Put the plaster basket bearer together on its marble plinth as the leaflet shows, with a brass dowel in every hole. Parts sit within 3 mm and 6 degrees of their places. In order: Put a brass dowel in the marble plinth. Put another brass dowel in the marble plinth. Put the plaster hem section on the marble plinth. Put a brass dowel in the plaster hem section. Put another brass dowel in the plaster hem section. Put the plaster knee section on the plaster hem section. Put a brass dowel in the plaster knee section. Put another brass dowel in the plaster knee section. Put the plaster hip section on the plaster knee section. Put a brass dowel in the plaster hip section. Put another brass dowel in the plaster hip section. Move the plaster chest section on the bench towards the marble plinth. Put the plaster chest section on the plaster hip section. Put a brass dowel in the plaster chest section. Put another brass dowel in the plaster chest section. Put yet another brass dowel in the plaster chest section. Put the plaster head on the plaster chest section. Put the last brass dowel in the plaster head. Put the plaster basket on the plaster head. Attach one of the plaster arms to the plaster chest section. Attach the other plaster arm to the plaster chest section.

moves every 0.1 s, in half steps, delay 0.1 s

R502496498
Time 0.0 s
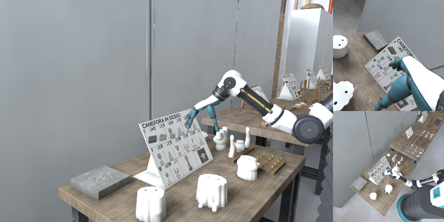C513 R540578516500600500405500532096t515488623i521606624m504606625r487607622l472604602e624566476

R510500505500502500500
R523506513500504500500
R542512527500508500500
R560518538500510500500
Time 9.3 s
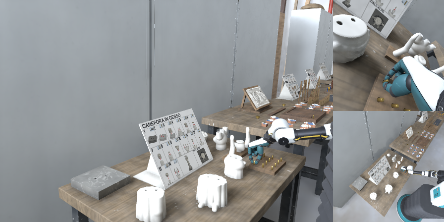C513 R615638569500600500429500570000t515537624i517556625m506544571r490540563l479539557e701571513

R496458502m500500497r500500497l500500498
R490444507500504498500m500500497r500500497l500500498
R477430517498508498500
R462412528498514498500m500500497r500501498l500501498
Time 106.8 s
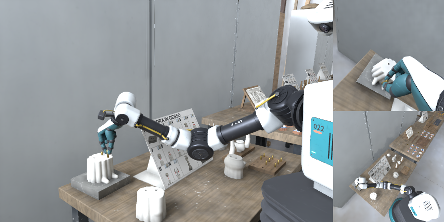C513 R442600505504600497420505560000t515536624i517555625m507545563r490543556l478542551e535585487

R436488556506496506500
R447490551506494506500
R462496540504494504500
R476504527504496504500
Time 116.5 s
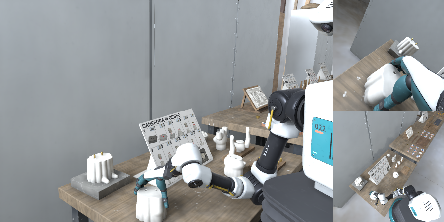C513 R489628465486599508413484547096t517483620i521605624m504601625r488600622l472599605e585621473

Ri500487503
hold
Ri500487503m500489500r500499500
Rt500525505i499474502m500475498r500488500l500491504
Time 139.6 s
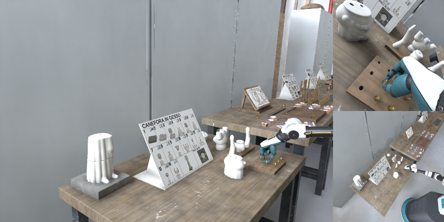C513 R630637571500600500417500556000t515537624i516555626m506544567r490540560l479540554e713573509

R500468498
R496454494500502500500
R491444489m500501498r500501499l500501499
R481430477498506498500
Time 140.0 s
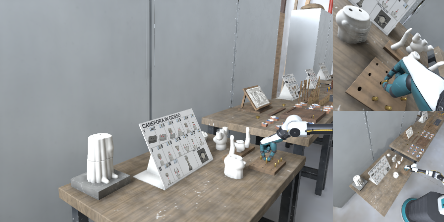C513 R630632571500600500418500557000t515536624i517554625m506544565r490541557l479540552e715571511

R472414464498510496500
R467400454498514496500r499501499l500501499
R469396452500516498500
R473394452502518500500
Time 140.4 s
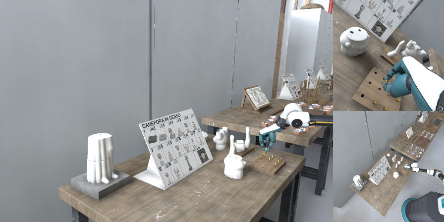C513 R625617564502600499421502562000t515536624i517554625m506545563r490542556l478541551e716566514

R479404453500518502500
R484418459500516502500
R490438469500512502500
R493462482
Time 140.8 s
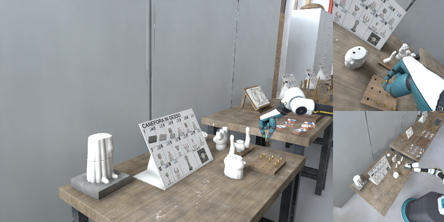C513 R621597555501600500430501571000t515536624i517554625m506545563r490542556l478542551e715563517

R498484492500502500500
hold
hold
hold
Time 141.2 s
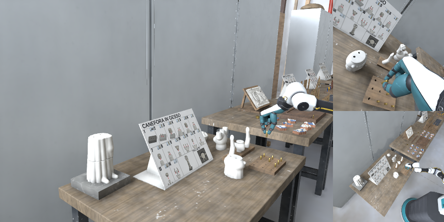C513 R620593553500600500432500573000t515536624i517554625m506545563r490542556l478542551e715562518

hold
hold
R496498496
hold
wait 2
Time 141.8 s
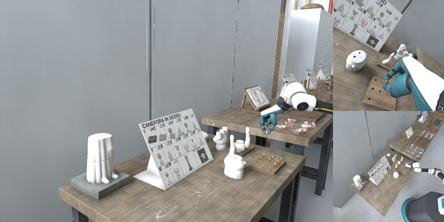C513 R620593553500600500432500573000t515536624i517554625m506545563r490542556l478542551e714563518

B501500502
B504498508
B509496518
B515494530
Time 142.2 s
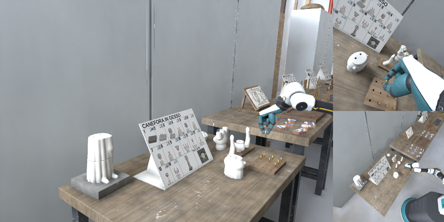C513 R617593552500600500431500572000t515536624i517554625m506545563r490542556l478542551e712563518

B520493540
B524492548
B528490556
B532489564
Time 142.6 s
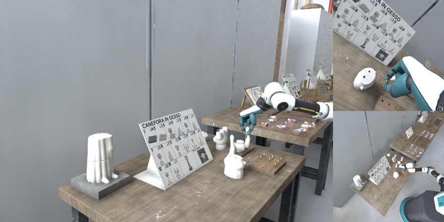C513 R591593549500600500422500562000t515536624i517554625m506545563r490542556l478542551e693563526

B534489569
B536488573
B538487577
Rt502508498r500501500 B539487579
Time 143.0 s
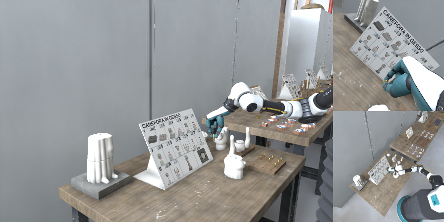C513 R550593534500600500410500544000t515536624i517554625m506545563r490542556l478542551e656563534

B539487578
B539487578
B537488574
B535488571
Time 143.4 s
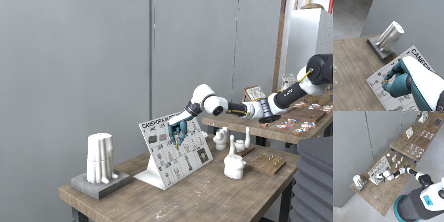C513 R509593509500600500402500522000t516536624i517554625m506545563r490543556l478542551e612563534

B532489565
B529490558
B525491550
B520493541
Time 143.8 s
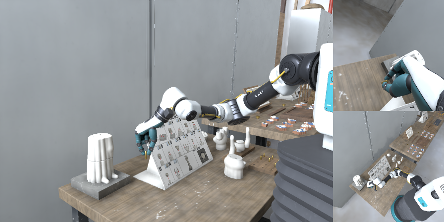C513 R483593485500600500400500504000t516536624i517554625m506545563r490543556l478542551e576563525

B516495532
B511496522
B505498511
hold
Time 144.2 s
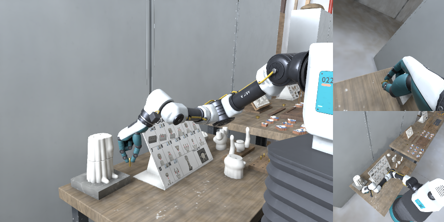C513 R470593467500600500400500494000t516536624i517554625m506545563r490543556l478542551e558563518

hold
hold
hold
hold
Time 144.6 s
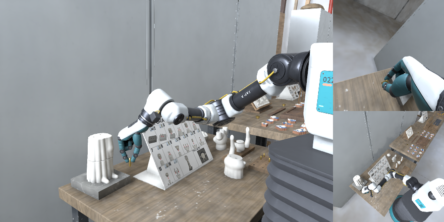C513 R471593468500600500400500494000t516536624i517554625m506545563r490543556l478542551e558563518

hold
hold
R500496500
R483490515502502498500
R464484532504504496500
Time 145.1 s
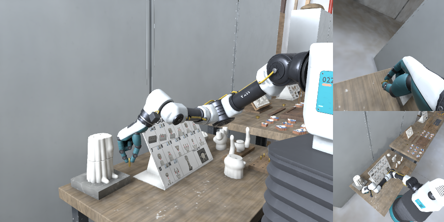C513 R470593468500600500400500494000t516536624i517554625m506545563r490543556l478542551e558563518

R445474553504506494500
R434466566504508494500
R427458580502510494500
R429454588500512494500
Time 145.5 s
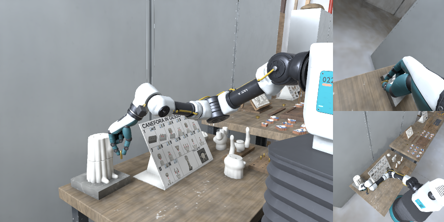C513 R460589478504600503400504498000t516536624i517554625m506545563r490543556l478542551e551559516

R432452594498512498500
R436454598498514500500
R440458603500514504500
R446464603500512506500
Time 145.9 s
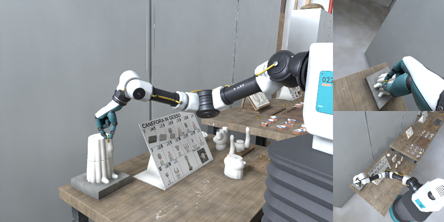C513 R445580497507600501400507506000t516536624i517554625m506545563r490543556l478542551e542552512

R454474603500510508500
R464484598501508510500
R477498581503506510500
R488510559504506506500
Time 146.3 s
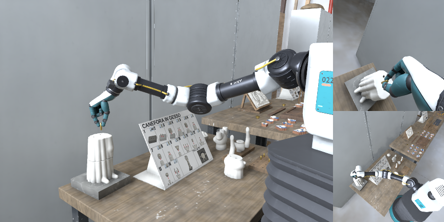C513 R434575518503600499401503513000t516536624i517554625m506545563r490543556l478542551e535546508

R496522532502504504500
R499528512
R502520500
R504506498
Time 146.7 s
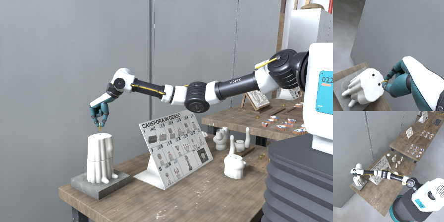C513 R432580527500600499401501516000t516536624i517554625m506545563r490543556l478542551e534545507

hold
hold
hold
hold
hold
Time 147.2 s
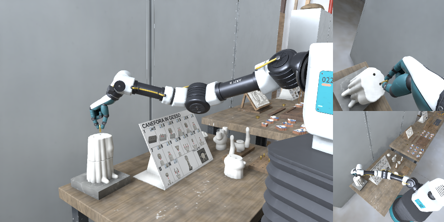C513 R432581527500600500401500516000t516536624i517554625m506545563r490543556l478542551e534546507

R506494498
hold
R506494498
hold
hold
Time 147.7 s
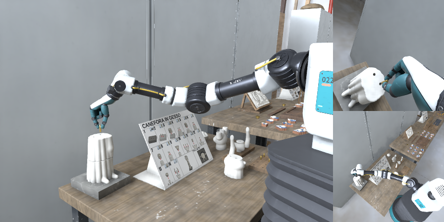C513 R432581527500600500401500516000t516536624i517554625m506545563r490543556l478542551e534546507

Rt500509497i501491497
R506498500
R506502500
R506506500
R504508500
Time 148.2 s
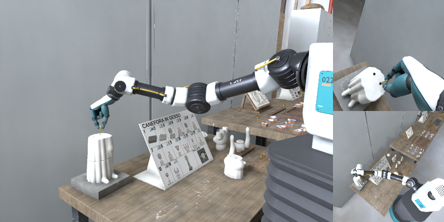C513 R432581527500600500401500516000t515537624i516555626m506545563r490543556l478542551e535546508

R504508500
R504506498
R506508498
R506508498
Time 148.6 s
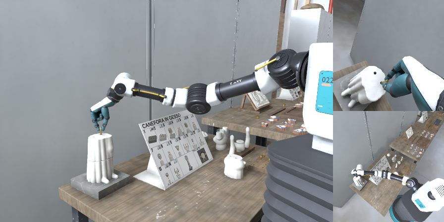C513 R432584527500600500401500516000t515537624i516555626m506545563r490543556l478542551e535547507

R504508498
R504508498
R504508498
R504508498
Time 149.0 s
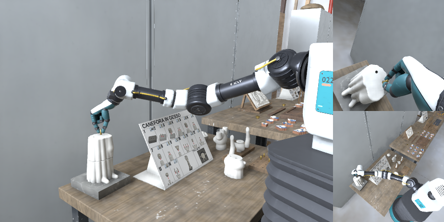C513 R432586527500600500401500516000t515537624i516555626m506545563r490543556l478542551e535548507

R504508498
R506496498
hold
hold
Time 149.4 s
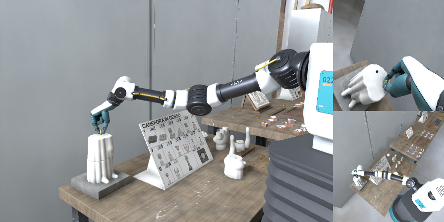C513 R432587527500600500401500516000t515536624i516554626m506545563r490543556l478542551e535548507

R504496498
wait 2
R504494498t500505499i501494498
Rt500501500i500499500
R504492498t500498500i500502500
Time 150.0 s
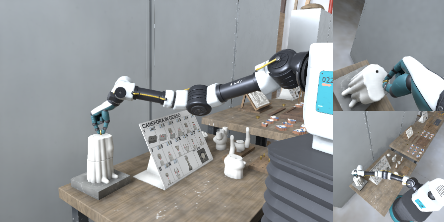C513 R432587527500600500401500516000t515536624i516554626m506545563r490543556l478542551e535548507

R504488498t500496500i499504500
R504470498t500492500i499510500m500500502r500499501l500499501
R504452496t500491500i499511499m500499505r500500503l501497503
R505450486500498500500t500496500m500499504r500499504l500499504
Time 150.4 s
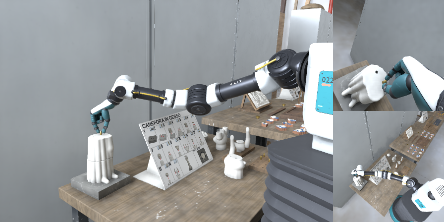C513 R432585527500600500401500516005t515532624i516559626m506545563r490543556l478541551e535547507

R508460472500494500500t500499500i500503500m500499507r500497504l501499503
R513480445500490498500r500498506l501500505
R519496419500486498500m500500505
R530510396500480496500r500500504l500500504
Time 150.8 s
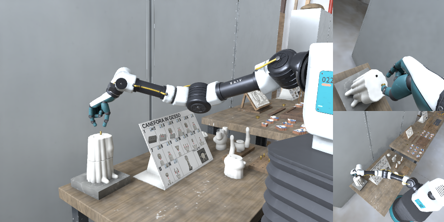C513 R433578521501600500401500512013t515527624i515567626m507543571r490540562l479539555e535546509

R541518384500478494500m500500502
R553520379500476494500
R562522378498476494500r500500501
R567522380498476498500
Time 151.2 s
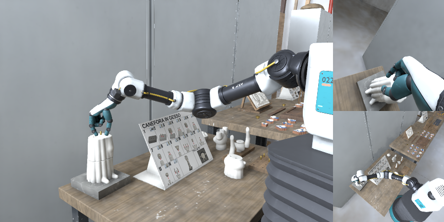C513 R440581499503600502400503498013t515527624i515566626m507543574r490540565l478539559e541553511

R569520384498476500500
R571518390498476502500
R568516400498478504500
R559510419498482506500
